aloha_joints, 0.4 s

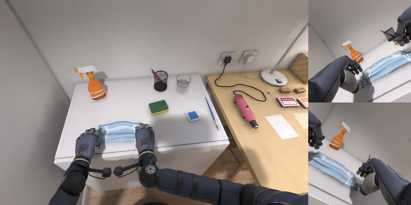R joints 14 16 -71 100 -54 -68 88, 460 20 808, 58 8 -81, 81 -1 58, 26, tips 15 26 125, 21 67 126, 4 67 125, -12 68 121, -27 70 109. L joints -22 18 -13 113 -31 -20 50, 461 200 807, 58 -9 -81, -81 1 -58, 27, tips 15 -26 124, 21 -68 125, 4 -68 125, -13 -69 121, -28 -70 110. Torso joints 738. Camera 127 -9 1444, 63 -7 -77, -11 -99 0
[-0.387, 0.323, -0.219, 1.971, -0.547, -0.340, 0.868, 0.28, 0.015, -0.026, 0.124, 0.021, -0.068, 0.125, 0.004, -0.068, 0.125, -0.013, -0.069, 0.121, -0.028, -0.070, 0.110, 0.238, 0.287, -1.237, 1.753, -0.935, -1.183, 1.529, 0.27, 0.015, 0.026, 0.125, 0.021, 0.067, 0.126, 0.004, 0.067, 0.125, -0.012, 0.068, 0.121, -0.027, 0.070, 0.109, 0.738]

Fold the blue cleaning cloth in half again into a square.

[-0.537, 0.327, -0.181, 2.108, -0.608, -0.362, 0.894, 0.32, 0.015, -0.024, 0.124, 0.021, -0.070, 0.125, 0.004, -0.070, 0.125, -0.013, -0.070, 0.121, -0.028, -0.073, 0.109, 0.333, 0.391, -1.264, 1.956, -0.656, -1.129, 1.252, 0.38, 0.015, 0.021, 0.125, 0.021, 0.073, 0.126, 0.004, 0.073, 0.125, -0.012, 0.073, 0.121, -0.027, 0.075, 0.109, 0.738]
